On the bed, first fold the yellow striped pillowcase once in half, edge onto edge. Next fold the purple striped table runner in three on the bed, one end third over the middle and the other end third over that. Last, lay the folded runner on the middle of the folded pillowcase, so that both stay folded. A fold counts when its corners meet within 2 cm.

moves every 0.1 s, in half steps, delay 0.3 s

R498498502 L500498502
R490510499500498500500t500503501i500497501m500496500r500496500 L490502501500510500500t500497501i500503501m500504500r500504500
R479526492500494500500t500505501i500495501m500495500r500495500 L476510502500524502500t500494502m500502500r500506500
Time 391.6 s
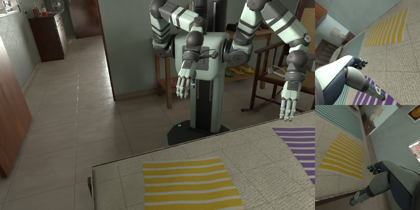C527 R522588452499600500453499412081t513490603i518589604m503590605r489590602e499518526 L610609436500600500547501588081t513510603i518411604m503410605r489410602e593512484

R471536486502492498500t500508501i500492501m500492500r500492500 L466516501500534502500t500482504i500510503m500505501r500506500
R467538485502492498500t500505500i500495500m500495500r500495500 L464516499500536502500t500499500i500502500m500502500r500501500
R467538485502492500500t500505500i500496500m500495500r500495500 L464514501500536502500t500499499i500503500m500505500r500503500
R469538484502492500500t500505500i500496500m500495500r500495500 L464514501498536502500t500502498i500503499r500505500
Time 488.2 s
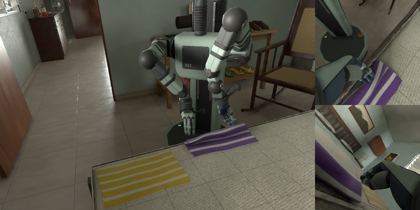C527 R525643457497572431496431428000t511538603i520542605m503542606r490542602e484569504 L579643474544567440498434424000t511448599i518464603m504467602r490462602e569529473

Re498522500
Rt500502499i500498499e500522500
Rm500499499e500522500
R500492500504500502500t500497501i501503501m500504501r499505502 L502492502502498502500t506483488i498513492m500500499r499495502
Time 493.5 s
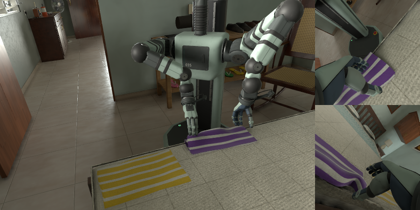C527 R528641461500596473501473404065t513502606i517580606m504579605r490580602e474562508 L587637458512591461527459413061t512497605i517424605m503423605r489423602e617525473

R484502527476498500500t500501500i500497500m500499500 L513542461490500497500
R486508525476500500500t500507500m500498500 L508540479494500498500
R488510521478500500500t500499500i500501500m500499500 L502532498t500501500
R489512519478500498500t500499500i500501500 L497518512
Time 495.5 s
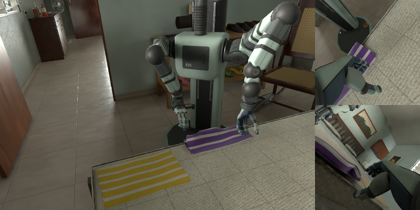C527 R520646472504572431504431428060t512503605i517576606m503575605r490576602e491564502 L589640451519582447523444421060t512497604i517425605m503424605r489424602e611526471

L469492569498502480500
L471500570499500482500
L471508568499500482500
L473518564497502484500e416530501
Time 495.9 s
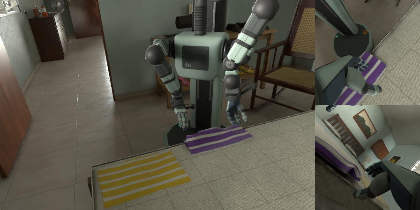C527 R520646472504572431504431428060t512503605i517576606m503575605r490576602e491564502 L582636466532577445512439421060t512497604i517425605m503424605r489424602e593520474

L475528558495502488500e429548486
L480540554495502492500e427558486
L485544543496502494500e425558496
L492530527
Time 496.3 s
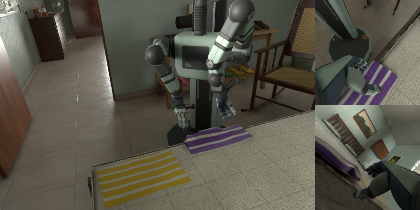C527 R520646472504572431504431428060t512503605i517576606m503575605r490576602e491564502 L577637480542571444502437422060t512497604i517425605m503424605r489424602e573523476

hold
hold
hold
hold
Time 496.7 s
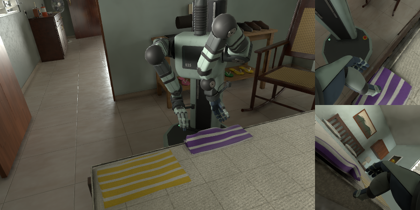C527 R520646472504572431504431428060t512503605i517576606m503575605r490576602e491564503 L573645489545567441498435424060t512497604i517425605m503424605r489424602e559534475

hold
L500500500
hold
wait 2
Rt504502500i500503499m500501500
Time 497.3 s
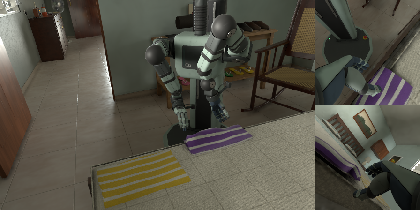C527 R520646472504572431504431428060t512503605i517576606m503575605r490576602e491564502 L573645489544568441499435424060t512497604i517425605m503424605r489424602e559534474

Rt526517499i501514497m500509500r500503500
Rt544538489i503527491m500522499r499511499
Rt543557473i504534483m500541490r497529493
Rt517565462i504529481m500542482r497535486
Rt492553465m500530482r497528486
Rt483531480i501509491
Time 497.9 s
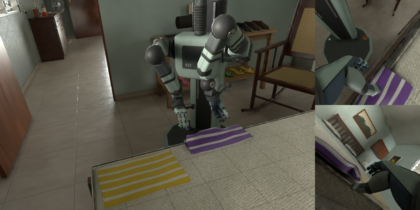C527 R520646472504572431504431428058t537517604i518589603m503584606r489580602e491564502 L573646489544568441499435424060t512497604i517425605m503424605r489424602e559534474

Rt489511494i501502498m500504497
Rt495499504i501495505m500479514r500495504
Rt494491511i502486512m501432515r502455514
Rt488485514i502481514m501410482r505420493
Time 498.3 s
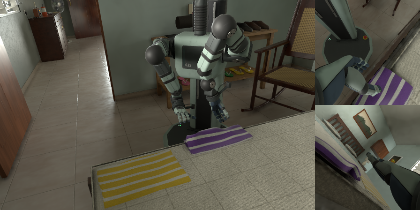C527 R520646472504572431504431428028t556580566i522617585m503626589r486614589e491564502 L573646489544568441499435424060t512497604i517425605m503424605r489424602e559534474

Rt479483512i501480513m501431451r506425460
Rt484488507r503458452
Rt491493502i500492504
Rm500500493
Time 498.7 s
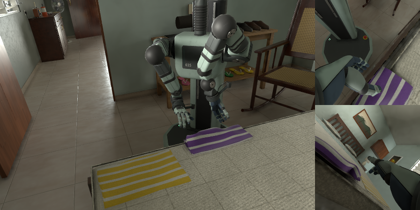C527 R520646472504572431504431428000t544578573i524606594m504563602r489572601e491564502 L573646489544568441499435424060t512497604i517425605m503424605r489424602e559534474

Rt500498500r500500495
R494494498506502496500r500501496
R486484497515508485500t500499500r500501496
R480476496522512478500r500501498
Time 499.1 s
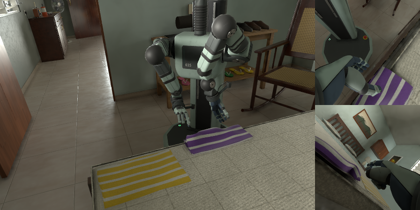C527 R520646472504572431504431428000t528567579i524593602m504533555r491530554e491564502 L573646489544568441499435424060t512497604i517425605m503424605r489424602e559534474

R476474496524512476500
R478476496524510476500
R480476496524512476500
R479476494524512476500
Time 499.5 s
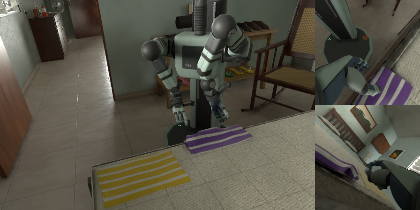C527 R518644472507577436496436423000t528566579i524592602m504533554r491531550e486558505 L573646489544568441499435424060t512497604i517425605m503424605r489424602e559534474

R481480493524512476500
R488482495524512476500e425498540
R487486493524512476500e449492534
R493486492524512476500e470484528
